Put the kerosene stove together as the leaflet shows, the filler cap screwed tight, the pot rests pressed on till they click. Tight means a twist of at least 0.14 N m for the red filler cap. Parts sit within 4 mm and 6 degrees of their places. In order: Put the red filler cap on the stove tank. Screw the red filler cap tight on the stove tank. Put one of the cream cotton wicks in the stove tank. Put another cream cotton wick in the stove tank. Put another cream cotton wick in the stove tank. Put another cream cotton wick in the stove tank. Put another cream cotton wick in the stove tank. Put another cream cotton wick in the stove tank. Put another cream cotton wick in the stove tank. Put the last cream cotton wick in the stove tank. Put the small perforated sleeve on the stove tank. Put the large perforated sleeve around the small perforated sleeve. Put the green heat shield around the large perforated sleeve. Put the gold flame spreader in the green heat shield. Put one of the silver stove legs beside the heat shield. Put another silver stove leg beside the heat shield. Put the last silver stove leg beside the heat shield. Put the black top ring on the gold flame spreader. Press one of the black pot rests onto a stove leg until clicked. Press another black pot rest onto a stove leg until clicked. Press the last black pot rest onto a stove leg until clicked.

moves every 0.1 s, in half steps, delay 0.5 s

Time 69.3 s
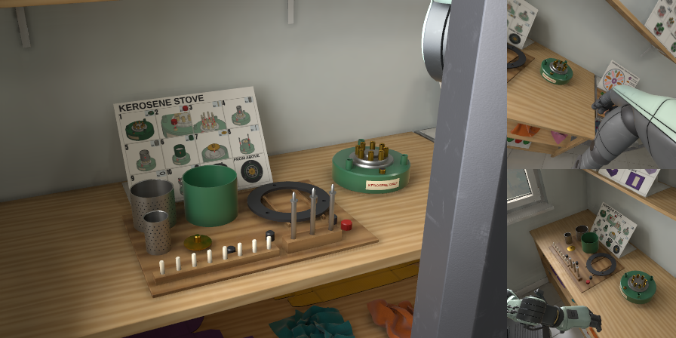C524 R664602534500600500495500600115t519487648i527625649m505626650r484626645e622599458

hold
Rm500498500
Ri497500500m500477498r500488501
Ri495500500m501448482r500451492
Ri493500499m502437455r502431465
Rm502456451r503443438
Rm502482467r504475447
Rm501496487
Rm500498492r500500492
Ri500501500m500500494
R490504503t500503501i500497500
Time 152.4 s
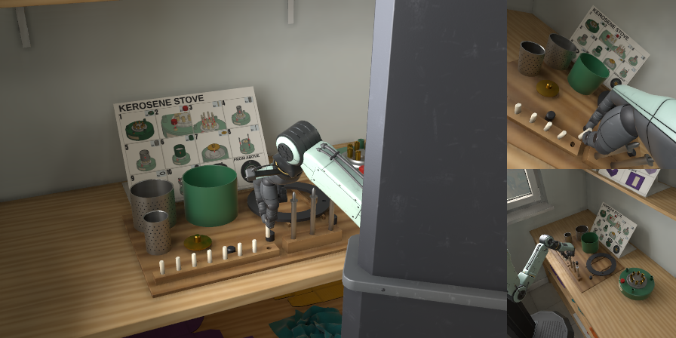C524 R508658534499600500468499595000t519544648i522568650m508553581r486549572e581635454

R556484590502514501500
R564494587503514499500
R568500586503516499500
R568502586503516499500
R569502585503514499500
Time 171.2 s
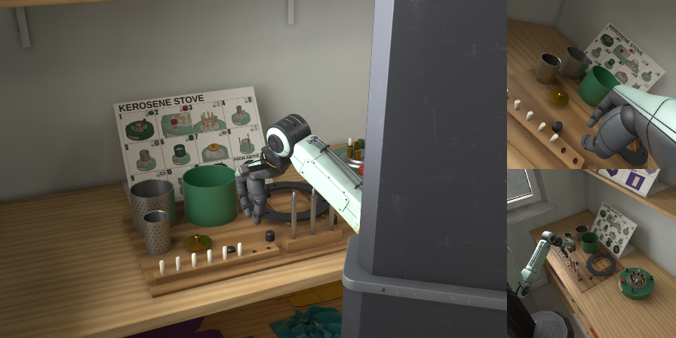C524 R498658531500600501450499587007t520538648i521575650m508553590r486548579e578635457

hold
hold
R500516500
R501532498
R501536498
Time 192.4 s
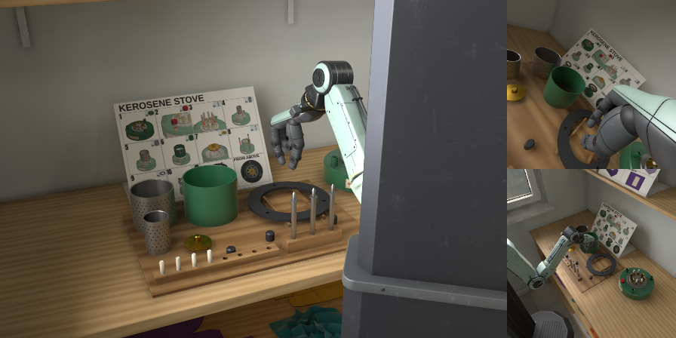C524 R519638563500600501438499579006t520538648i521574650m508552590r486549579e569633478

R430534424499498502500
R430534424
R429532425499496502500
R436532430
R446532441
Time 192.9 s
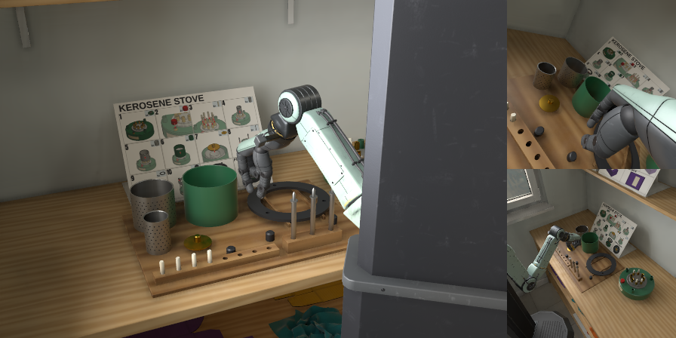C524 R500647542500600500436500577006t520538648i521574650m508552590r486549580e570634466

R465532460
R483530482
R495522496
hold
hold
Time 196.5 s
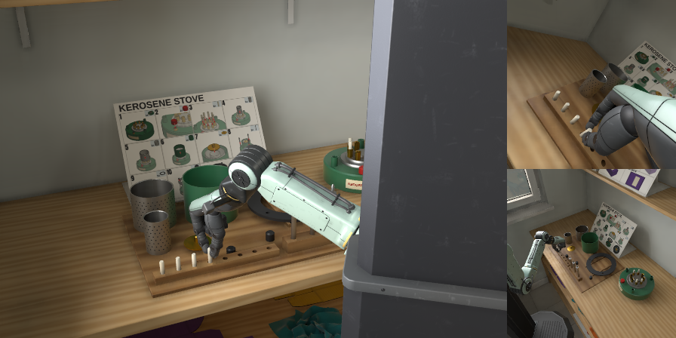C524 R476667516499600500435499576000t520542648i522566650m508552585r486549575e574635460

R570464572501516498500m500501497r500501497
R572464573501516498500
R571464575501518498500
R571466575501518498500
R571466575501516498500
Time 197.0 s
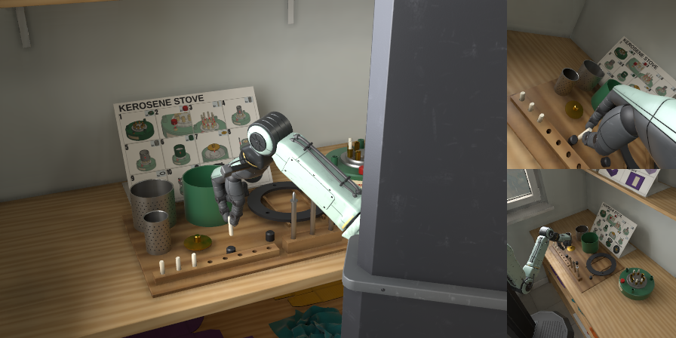C524 R489654530499600500443500582000t520543648i522567650m508552578r486550570e572635461

R571470575501516498500
R573474575503518499500
R573482575501518498500
R574490578501518498500
R574494578501518498500
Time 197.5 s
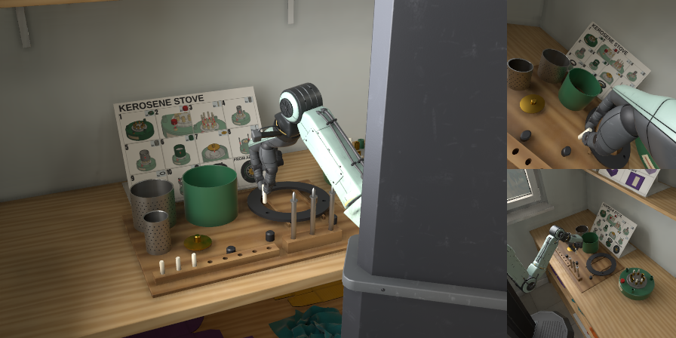C524 R509645549499600499456500590000t520543648i522567650m508553576r486551568e570634467

R574498578501518498500
R576500579503518499500
R575500576503518499500
R575500576501518498500
R574500578501518498500
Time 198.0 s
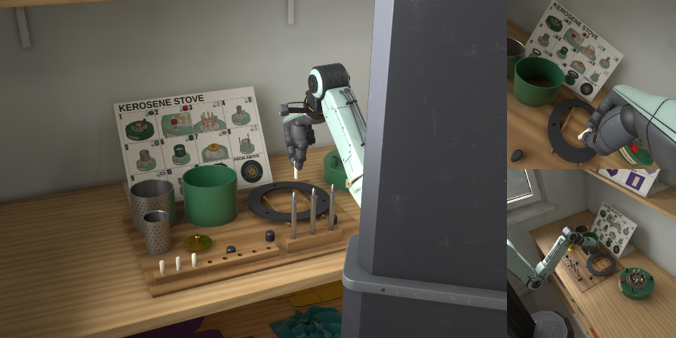C524 R529639571499600499471500596000t520543648i522567650m508553576r486551568e569633478

R574500578503518499500
R574500578503518499500
R574500578503518499500
R574500578503518499500
R574500578501516498500
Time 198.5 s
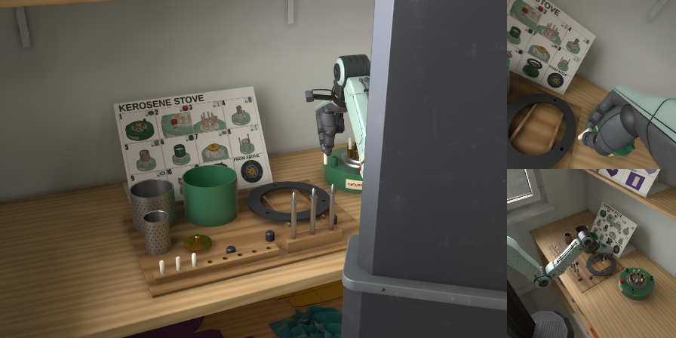C524 R550639592499600499488501599000t520543648i522567650m508553576r486551568e571629491

R573500575501516498500
R563504567503516499500
R549510555503514499500
R528518531
R511524511
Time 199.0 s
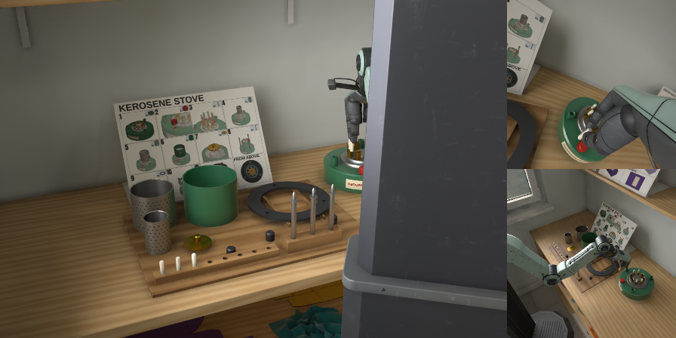C524 R571639613499600499504501600000t520543648i522567650m508553576r486551568e576623506

R499518502
hold
R497500501503502499500
hold
hold
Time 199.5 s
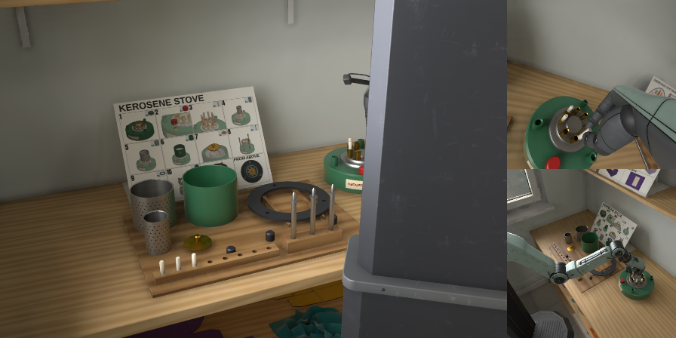C524 R584642627499600499515501599000t520543648i522567650m508553576r486551568e580616517

hold
hold
hold
hold
hold
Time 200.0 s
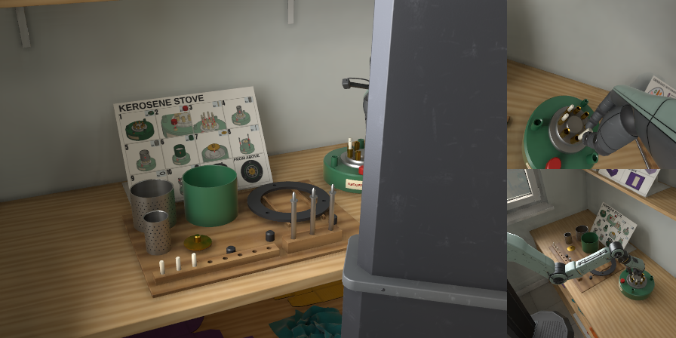C524 R584644627500600500516500599000t520543648i522567650m508553576r486551568e580617516

R501506503
R500512504502500501500
R500516504
R502520501
R501524498
R499528497
R499528497
R501522498
R501512498
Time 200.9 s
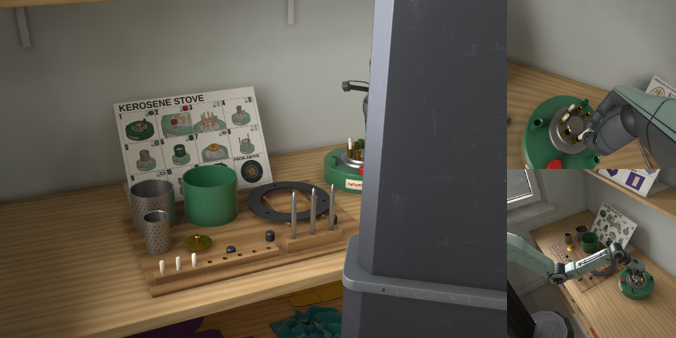C524 R584646628500600501516499599000t520543648i522567650m508553576r486551568e580617516

hold
R500500500
hold
Rt502507498i501492497r500501500
Rt500502499i500497499r500501500
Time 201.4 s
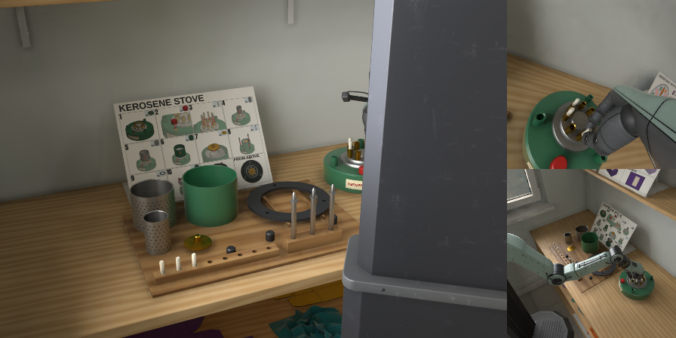C524 R584653628500600501516499599000t520543648i522567650m508553576r486551568e580618514

Rt500499500i500501500r500499500
Rr500499500
Ri500501500
Rt500499500i500501500
Rt500497500i500503500
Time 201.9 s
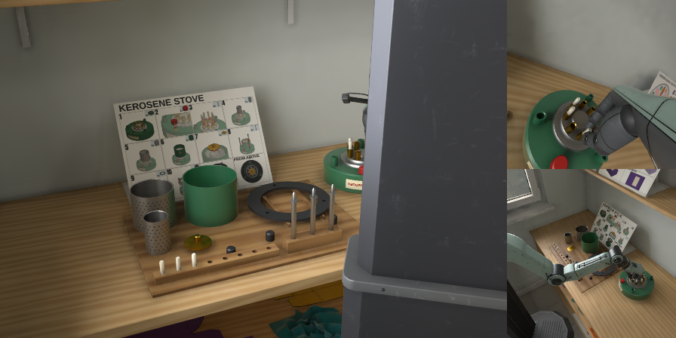C524 R584653628500600501516499599000t520543648i522567650m508553576r486551568e580619513

Rt500496500i500504500
Ri499504500m500500502r500499503
Rt500499500i499503500m500499506r500499506
R500496500m500499504r500498507
R498480499t500501501m500499508r500499507
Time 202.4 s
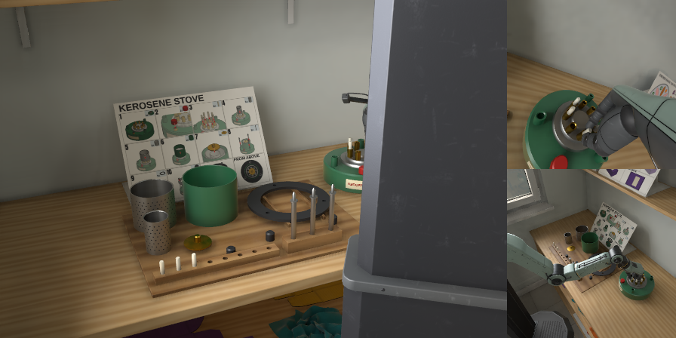C524 R584653628500600501516499599001t520541648i522569651m508553576r486551568e580619513

R493464495500498500500t500500501i500501500r500499505
R473468472500492500500m500500506r500500504
R448484448500488500500
R431500431500484500500m499501502
R423506423498482499500
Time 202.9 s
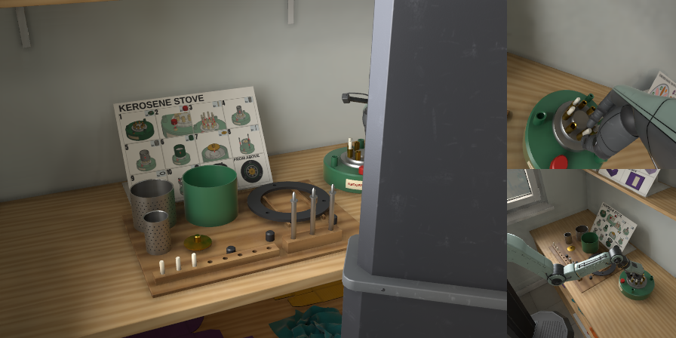C524 R584653628500600501516499599006t520537648i521574651m508552581r487549574e580619514

R422510422498482499500
R422510422498482499500
R422512422497482501500
R422510422497482501500
R422510422497482501500
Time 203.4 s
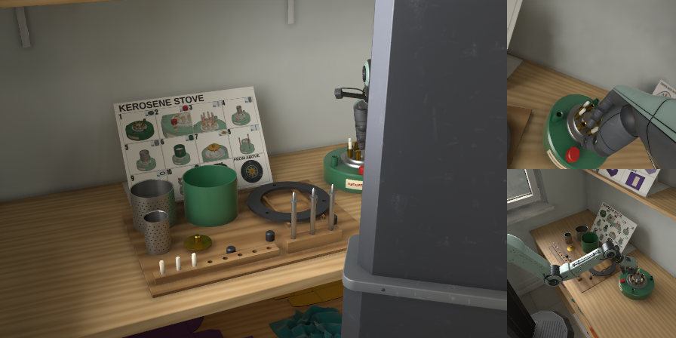C524 R574647618500600502507498600007t520538649i521575651m508552589r486548580e577623507

R422510422497482501500
R422510422497482501500
R422510422497482501500
R422510422497482501500
R422510421497482501500
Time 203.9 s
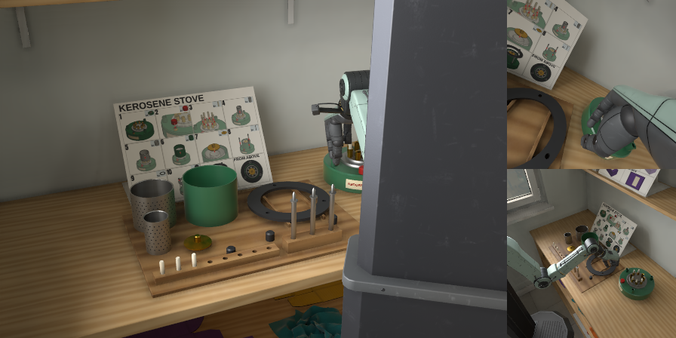C524 R553649597500600502490498600007t520537649i521575651m507553589r486548580e572630490

R422510421499482502500
R423510423499482502500
R422510422497480501500
R422510422497482501500
R421508424497482501500
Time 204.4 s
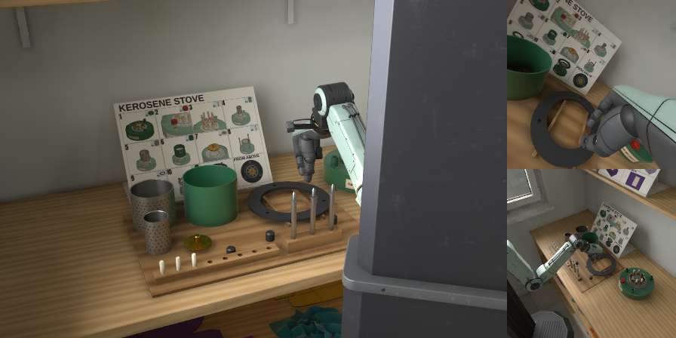C524 R531652576500600501474499596007t520537649i521575651m507553589r486548580e571633475

R422508422497482501500
R422508422499482502500
R423510423499482502500
R423510423497482501500
R421508424497482501500
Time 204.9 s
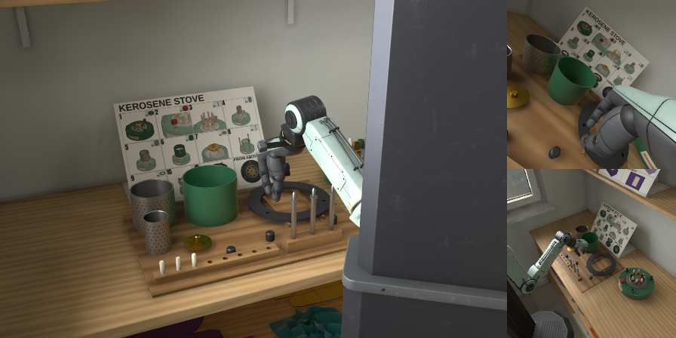C524 R510654554500600501458499591007t520537649i521575651m507553589r486548580e572635465

R421508424497480501500
R423510425497482501500
R432510433499484502500
R445512445499486502500
R466520467
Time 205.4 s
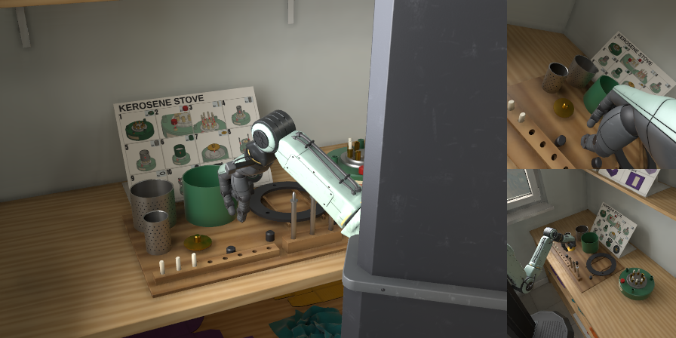C524 R488656533501600501443500582007t520537649i521575651m507553589r486548580e571635463

R486526488497496501500
R496518498
R500504500499500502500
hold
hold
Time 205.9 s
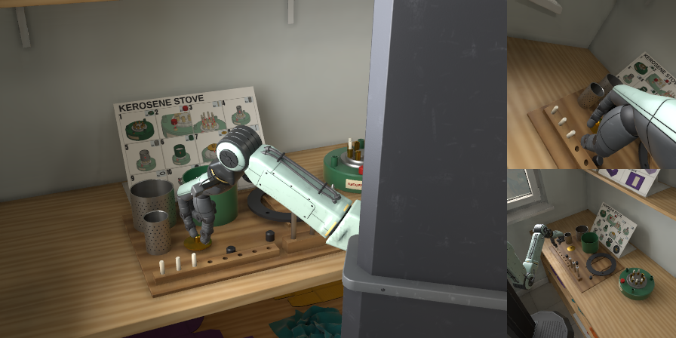C524 R469659514501600501431500572007t520537649i521575651m507553589r486548580e566634463

R500518500
R501534498
R501536498
R501526498
R501516498
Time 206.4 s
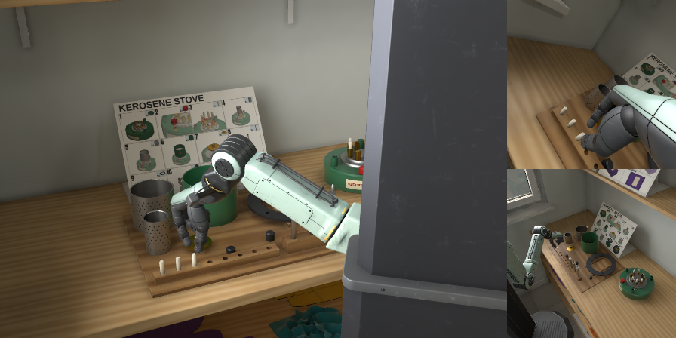C524 R467663512500600500430500571007t520537649i521575651m507553589r486548580e566634463

hold
hold
Rt500503500i500497500
Rt500507500i500494500
Ri500494500
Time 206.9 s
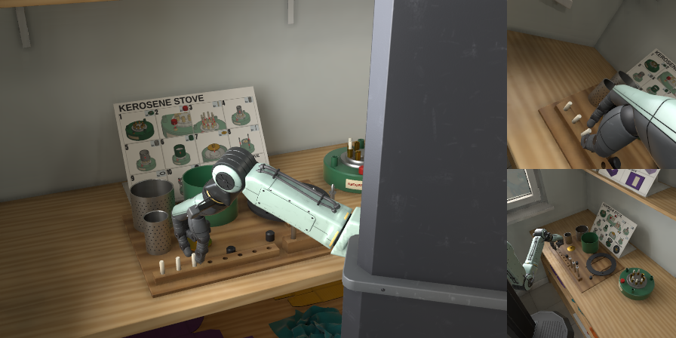C524 R467670512500600500430500571007t520537649i521575651m507553589r486548580e568635462

Rt500506500i501493500
Rt500502499i501496499
Rt500505498i501494498r500500499
Rt500509497i501492497m501500497r500500497
Rt501512496i501490496m501500496r500500496
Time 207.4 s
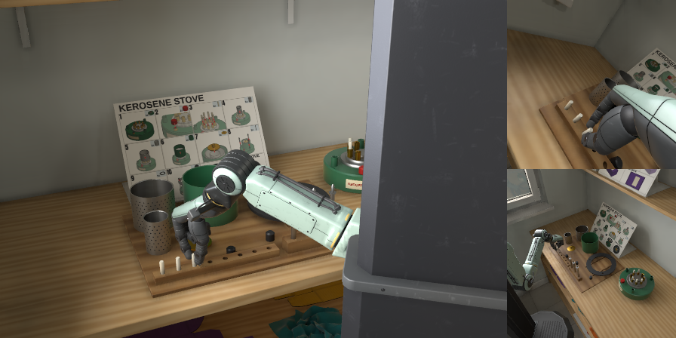C524 R467670512500600500430500571001t520542649i521571651m507553589r486548580e568635461

R502496501m500500496r500500496
R502480501i502489497m500500496r500500497
R503460503m500500496r500500497
R515446521500504500500m500500496r500501497
R533442542500508500500
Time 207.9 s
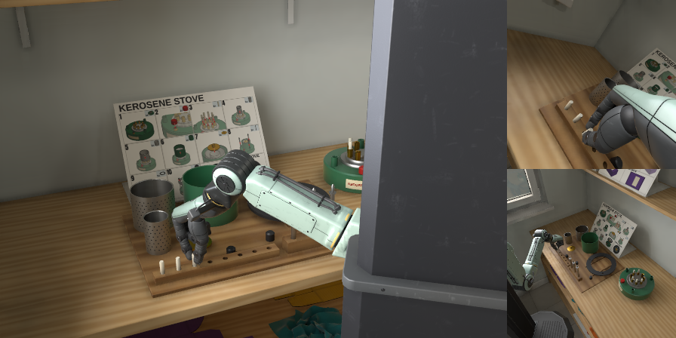C524 R467670512500600500430500571000t519544649i522568651m508553587r486549577e568635462

R549444559500512500500m500500496r500501497
R557452571500514500500
R561456577501514498500m500500497r500501497
R561454577501514498500i501489496m500501498
R562454575501514498500
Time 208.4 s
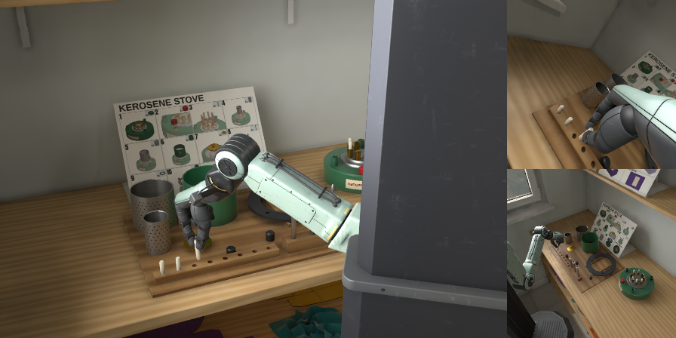C524 R470661515500600500431500573000t519545648i522568651m508553581r486549572e567634462

R564456576501516498500t502510497m500501499r500501499
R563456578501516498500
R563456578501514498500
R561454577501514498500
R563456578501516498500
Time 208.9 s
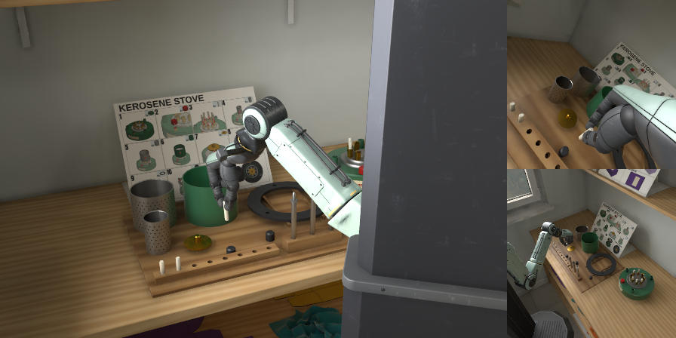C524 R486648535499600500441500581000t519544648i522568651m508554576r486551568e566634466

R565464579501516498500
R564472580501516498500
R565480583501516498500
R567488584501516498500
R570494583501516498500
